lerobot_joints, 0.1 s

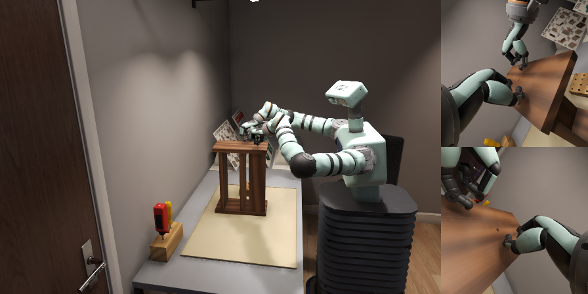R joints 97 45 -54 98 83 -81 69, 574 8 363, 27 16 -95, 81 49 32, 0, tips 28 41 94, 17 35 53, 4 34 54. L joints 88 66 -47 120 91 -82 73, 512 96 364, 28 -16 -95, -83 46 -32, 0, tips 26 -45 93, 17 -35 53, 5 -33 53. Torso joints 230. Base. Camera 355 1521 821, 21 -93 -31, -98 -21 -4
{"right_j1.pos": 96.7, "right_j2.pos": 45.0, "right_j3.pos": -54.1, "right_j4.pos": 98.1, "right_j5.pos": 83.5, "right_j6.pos": -81.0, "right_j7.pos": 69.4, "right_grip.pos": 0, "right_thumb_x.pos": 27.5, "right_thumb_y.pos": 41.2, "right_thumb_z.pos": 94.2, "right_index_x.pos": 17.1, "right_index_y.pos": 35.1, "right_index_z.pos": 53.5, "right_middle_x.pos": 4.4, "right_middle_y.pos": 34.2, "right_middle_z.pos": 53.8, "left_j1.pos": 88.4, "left_j2.pos": 66.1, "left_j3.pos": -46.6, "left_j4.pos": 119.6, "left_j5.pos": 91.0, "left_j6.pos": -82.0, "left_j7.pos": 72.6, "left_grip.pos": 0, "left_thumb_x.pos": 25.9, "left_thumb_y.pos": -45.3, "left_thumb_z.pos": 92.7, "left_index_x.pos": 16.8, "left_index_y.pos": -35.2, "left_index_z.pos": 53.4, "left_middle_x.pos": 4.6, "left_middle_y.pos": -33.5, "left_middle_z.pos": 53.4, "t1.pos": 230.4, "forward.pos": 0.0, "left.pos": 0.0, "turn_left.pos": 0.0}

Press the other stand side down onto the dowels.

{"right_j1.pos": 96.5, "right_j2.pos": 41.6, "right_j3.pos": -53.7, "right_j4.pos": 88.1, "right_j5.pos": 82.7, "right_j6.pos": -77.0, "right_j7.pos": 60.8, "right_grip.pos": 0, "right_thumb_x.pos": 28.6, "right_thumb_y.pos": 54.2, "right_thumb_z.pos": 86.2, "right_index_x.pos": 17.1, "right_index_y.pos": 35.7, "right_index_z.pos": 53.6, "right_middle_x.pos": 4.4, "right_middle_y.pos": 34.2, "right_middle_z.pos": 53.7, "left_j1.pos": 87.2, "left_j2.pos": 61.3, "left_j3.pos": -46.0, "left_j4.pos": 110.2, "left_j5.pos": 89.1, "left_j6.pos": -80.4, "left_j7.pos": 65.1, "left_grip.pos": 0, "left_thumb_x.pos": 28.9, "left_thumb_y.pos": -54.3, "left_thumb_z.pos": 85.7, "left_index_x.pos": 17.4, "left_index_y.pos": -35.4, "left_index_z.pos": 53.9, "left_middle_x.pos": 4.6, "left_middle_y.pos": -33.5, "left_middle_z.pos": 53.3, "t1.pos": 231.7, "forward.pos": -0.5, "left.pos": -0.1, "turn_left.pos": 0.0}
